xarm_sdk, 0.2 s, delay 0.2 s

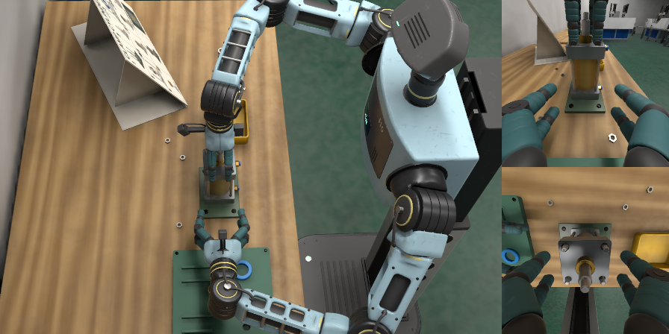R 458 -27 168, 0 -1 -100, 1 -100 1, 92, tips 19 -54 131, 19 54 131, -19 54 131, -19 -54 131. L 457 101 96, 0 -97 -24, -100 0 0, 76, tips 19 46 131, 19 -46 132, -19 -46 132, -19 46 131. Base. Camera 497 816 1447, -7 -54 -84, -100 6 5
right.set_servo_cartesian([458.2, -27.4, 167.6, 179.6, 0.0, 0.6])
right.set_gripper_position(700)
right.move_thumb(18.6, -54.1, 131.2)
right.move_index(18.6, 54.1, 130.9)
right.move_middle(-18.6, 54.3, 131.1)
right.move_ring(-18.6, -54.2, 130.7)
left.set_servo_cartesian([457.3, 100.8, 95.9, 180.0, -76.1, -90.2])
left.set_gripper_position(576)
left.move_thumb(18.6, 46.3, 131.1)
left.move_index(18.6, -45.7, 131.5)
left.move_middle(-18.6, -46.1, 131.6)
left.move_ring(-18.6, 45.6, 131.5)
base.move(0.0, 0.0, 0.0)

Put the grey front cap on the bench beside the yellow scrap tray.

right.set_servo_cartesian([457.4, -26.9, 142.0, 179.9, 0.0, -0.1])
right.set_gripper_position(696)
right.move_thumb(18.6, -54.2, 130.6)
right.move_index(18.6, 53.7, 130.8)
right.move_middle(-18.6, 53.7, 130.8)
right.move_ring(-18.6, -53.6, 130.5)
left.set_servo_cartesian([457.6, 99.1, 95.9, 178.5, -76.2, -88.6])
left.set_gripper_position(579)
left.move_thumb(18.7, 46.5, 131.4)
left.move_index(18.6, -46.0, 131.5)
left.move_middle(-18.6, -46.5, 131.5)
left.move_ring(-18.6, 46.0, 131.5)
base.move(-0.1, -0.1, 0.0)
